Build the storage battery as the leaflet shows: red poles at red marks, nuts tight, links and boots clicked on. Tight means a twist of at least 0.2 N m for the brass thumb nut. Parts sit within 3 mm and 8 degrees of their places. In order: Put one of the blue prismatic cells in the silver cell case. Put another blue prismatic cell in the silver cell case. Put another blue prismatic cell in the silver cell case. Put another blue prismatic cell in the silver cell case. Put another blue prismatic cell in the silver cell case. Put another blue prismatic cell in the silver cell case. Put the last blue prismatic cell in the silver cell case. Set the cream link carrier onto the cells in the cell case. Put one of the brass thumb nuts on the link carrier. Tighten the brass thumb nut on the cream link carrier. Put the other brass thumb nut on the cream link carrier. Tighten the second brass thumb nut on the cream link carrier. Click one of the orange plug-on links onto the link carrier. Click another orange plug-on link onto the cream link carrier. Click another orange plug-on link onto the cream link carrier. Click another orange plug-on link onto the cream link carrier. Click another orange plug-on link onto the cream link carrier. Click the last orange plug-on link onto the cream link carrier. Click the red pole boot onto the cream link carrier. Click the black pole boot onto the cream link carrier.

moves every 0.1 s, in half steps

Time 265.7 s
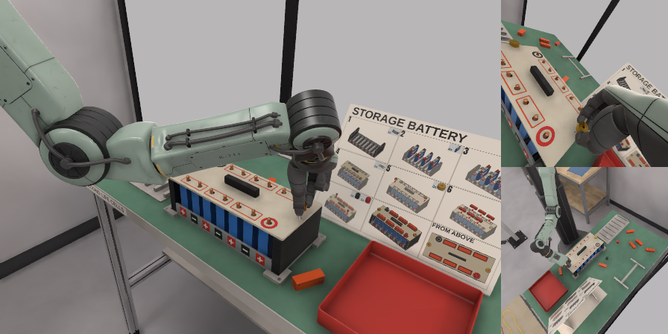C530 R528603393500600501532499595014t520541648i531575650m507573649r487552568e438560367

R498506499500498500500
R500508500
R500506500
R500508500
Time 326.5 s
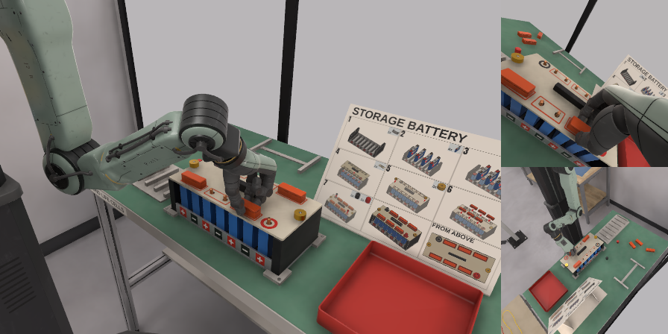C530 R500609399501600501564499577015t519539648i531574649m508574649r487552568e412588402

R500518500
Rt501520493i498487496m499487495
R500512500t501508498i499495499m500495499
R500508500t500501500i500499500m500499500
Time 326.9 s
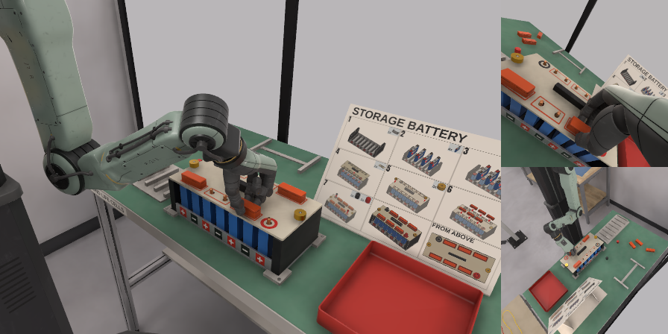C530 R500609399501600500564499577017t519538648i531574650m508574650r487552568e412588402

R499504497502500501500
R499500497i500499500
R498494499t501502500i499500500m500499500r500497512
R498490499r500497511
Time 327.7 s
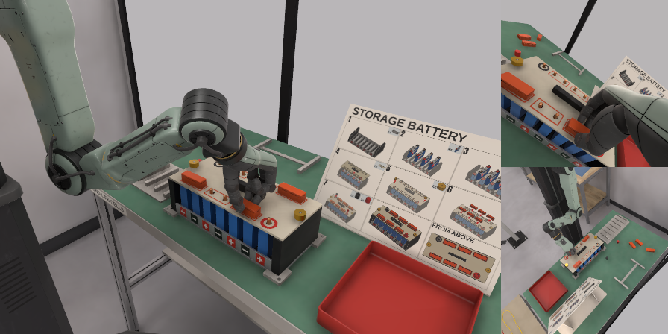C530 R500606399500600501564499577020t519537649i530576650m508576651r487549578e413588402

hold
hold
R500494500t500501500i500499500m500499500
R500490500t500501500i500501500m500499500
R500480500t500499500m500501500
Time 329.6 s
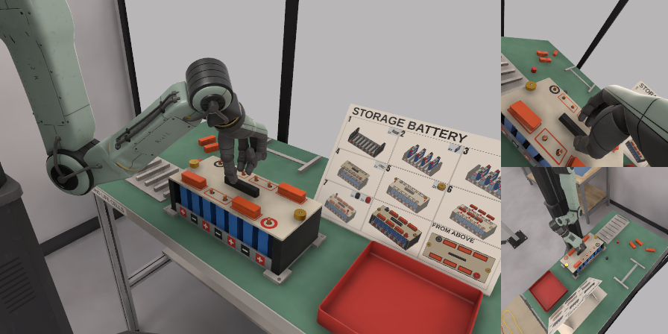C530 R495599420501600502546498589030t519532649i531581650m508580650r487548580e414588402

R472500619505466498500
R472502619507464499500t500499500m500501500
R472502619507464499500
R472502619507464499500m500501500
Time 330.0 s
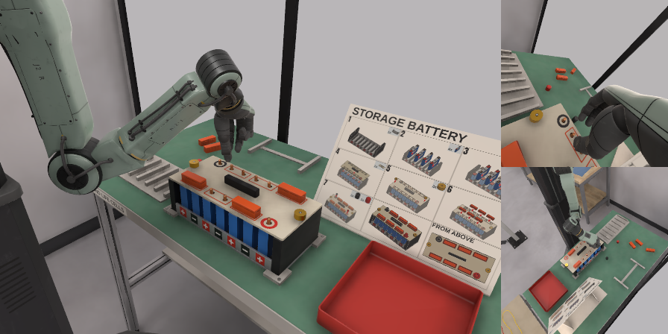C530 R488599447501600504521496598031t519531649i531581650m508582650r487548580e414588403

R472500619507466499500
R473498622506466501500t501499500i500501500
R473498622508464502500
R476500619508464502500m500501500
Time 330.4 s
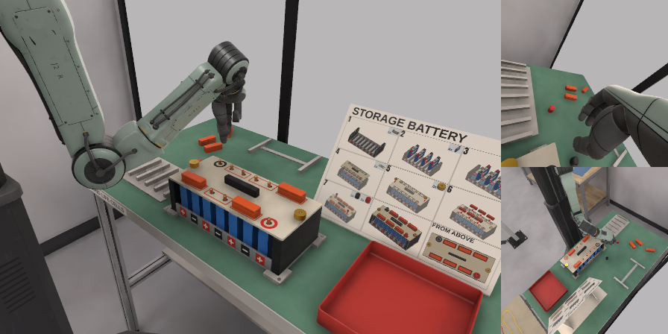C530 R482599474499600507494493600033t520530649i531582650m508582650r487548580e423588408

R475506618508466502500
R472510619508466502500t500499500i500501500
R475518618508466502500
R475530616506466501500
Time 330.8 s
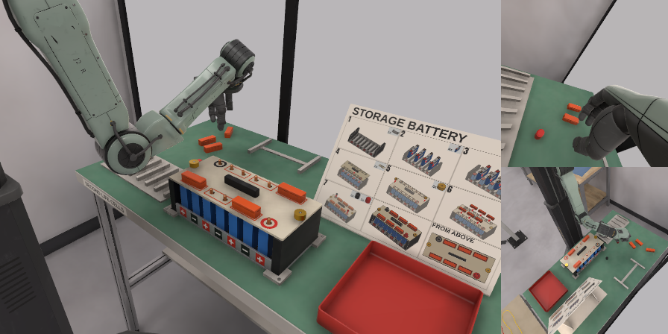C530 R476601497496599509470490595034t520529649i531583650m508583650r487548580e433585419

R476546610506468501500
R478562600506472501500
R482580578506480501500
R489586552506486501500
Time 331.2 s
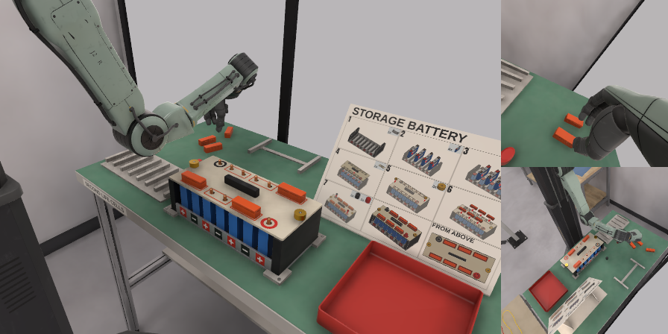C530 R471615522493599510448487585035t520529649i531583650m508583650r487548580e438581431

R495570524504492500500
R501544507
R502522501
hold
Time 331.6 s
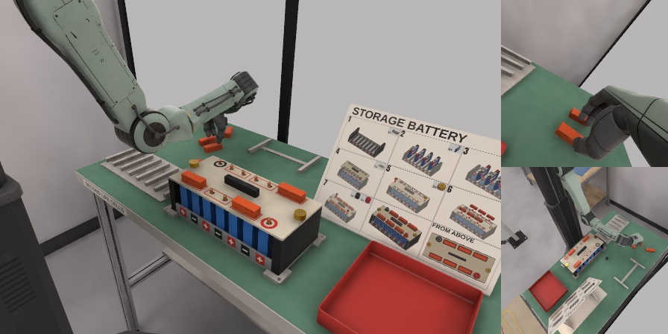C530 R470626525492599512445486582035t520529649i531583650m508583650r487548580e438580432

hold
hold
R496514494500502500500
R492528490500504500500t500501500i500499500m500499500
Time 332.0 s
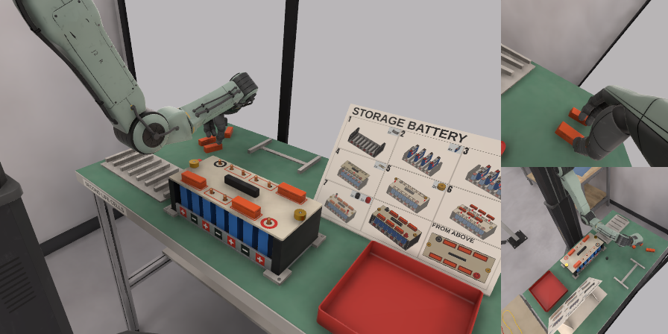C530 R470627525492599512446486583035t520529649i531583650m508583650r487548580e438581431

R492534490500504500500t500504499i500497499m500498499
R494532493t500501500i500498500m500499500
R497522497t500504500i500496500m500496500
Rt500506500i500493500m500493500
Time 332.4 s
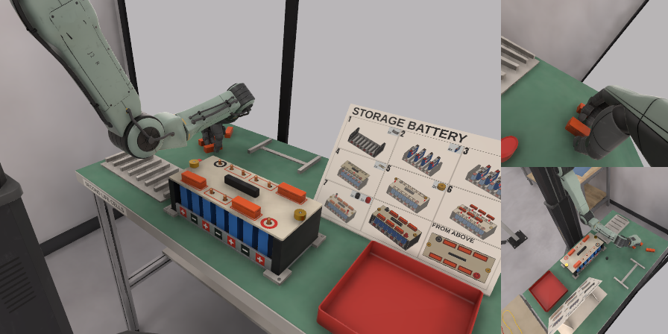C530 R468634523492599512447486584031t520531648i531581650m508582650r487548580e436582429

Rt500509500i500490500m500490500
Rt500510500i500495500m500490500
Rt500499500i500499500m500499500
Rt501513495i499493497m499495496r500500498
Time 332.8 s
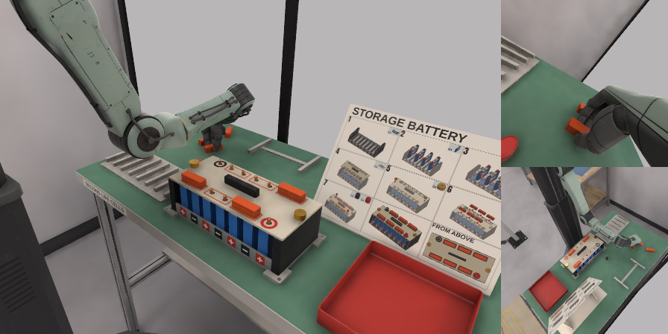C530 R468634523493599512447486584019t520536649i531575650m508574651r487548580e436582429

Rt503528489i498486495m499488493r500500496
R500496500t504537484i497482493m499484492
R500486500t504535485r500500496
R500478500t504535485i497481493m499483492r500500497
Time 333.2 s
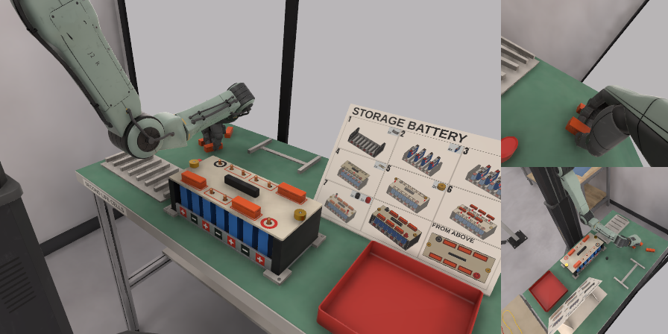C530 R468633523492599512447486584016t520539648i531573650m508574649r487549576e436582429

R500470500r500500497
R500462500r500501497
R500466500
R500474500r500501497
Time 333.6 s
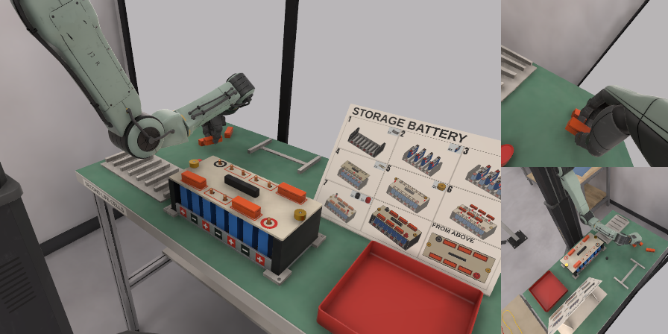C530 R468626523493599512447486584016t519539648i531573650m509574649r487549571e436582429

R500484500
Rt505535485r500501497
hold
hold
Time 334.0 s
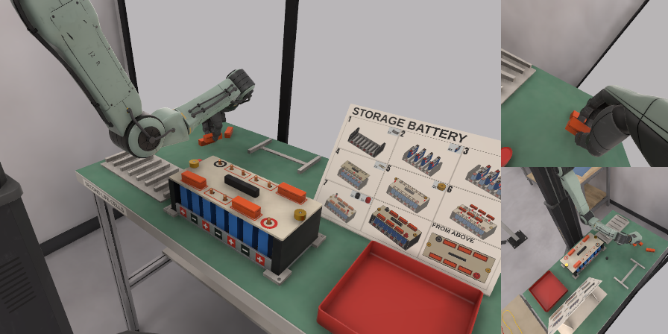C530 R468624523493599512447486584016t520539648i531573650m509574649r487551568e436582429

R501482498500502500500
R502462495500504500500
R512438475500510500500
R522420453500518500500
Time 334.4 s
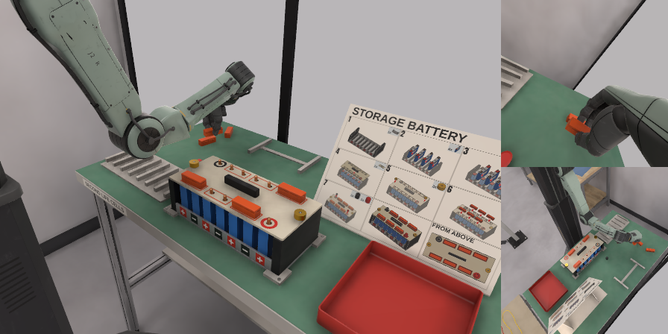C530 R469618522493599512449486585016t520539648i531573650m509574649r487551568e436582428

R531424426499526502500
R540442404499534502500
R545460393499540502500
R545474387497542501500
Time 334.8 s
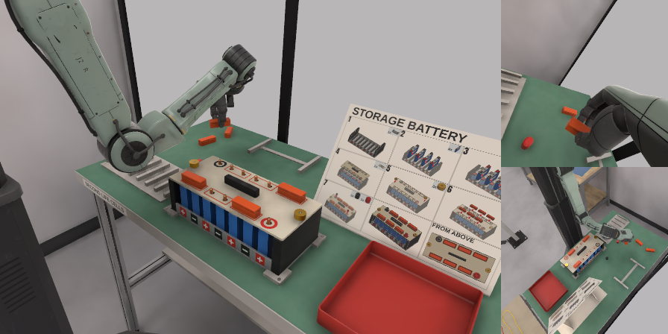C530 R478602501496599515474485595016t520539648i531573650m509574649r487551568e431585417

R546486385498542499500
R545494387498542499500
R547498387497542501500
R547500387497542501500
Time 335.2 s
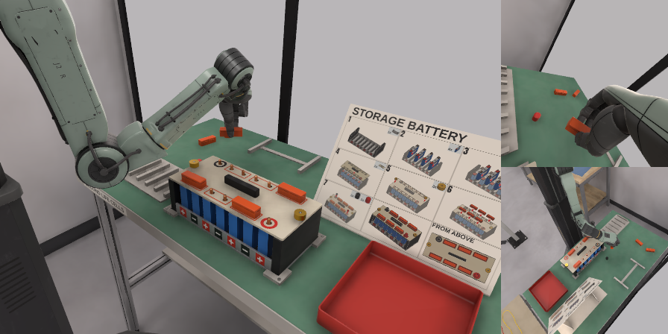C530 R487599479500599516502484599016t520539648i531573650m509574649r487551568e422588407

R550500386497544501500
R550502386496544500500
R548504386496542498500
R547506387498542499500
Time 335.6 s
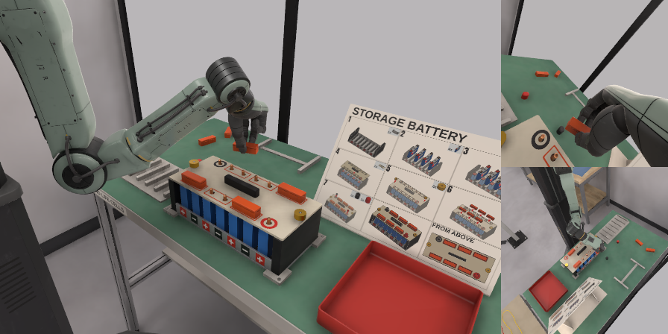C530 R500599450505599515538484591015t520539648i531573650m509574649r487551568e415588403

R545510393497542501500
R541514400496538500500
R531516428496528498500
R519516458496516498500
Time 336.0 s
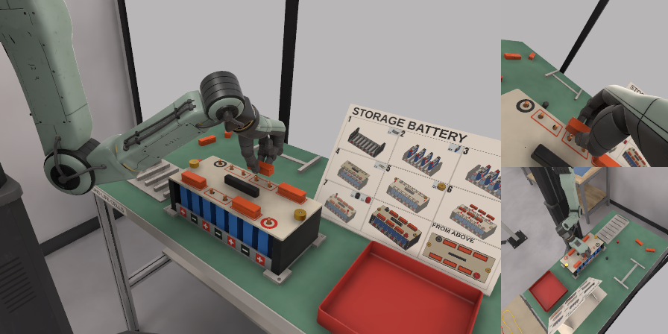C530 R509601429509599513561484578015t520539648i531573650m509574649r487551568e412588402

R509512480496508500500
hold
hold
hold
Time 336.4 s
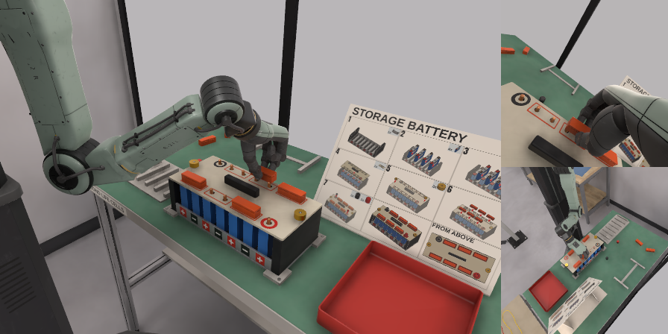C530 R510603427509599511564486576015t520539648i531573650m509574649r487551568e412588402

R499504502500502500500
R501508503
R499510502
R499512502
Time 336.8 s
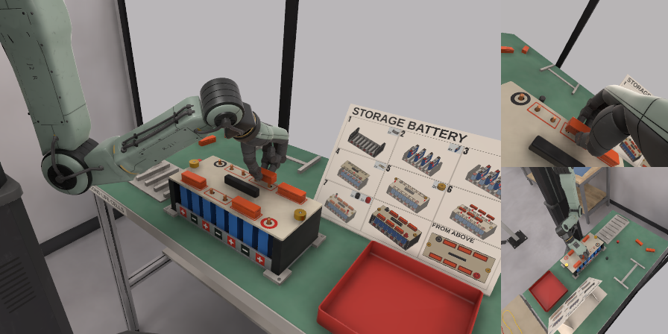C530 R510604427509599511564486575015t520539648i531573650m509574649r487551568e411588403

R502514501
R502516501
R500516500503500499500
R500514500
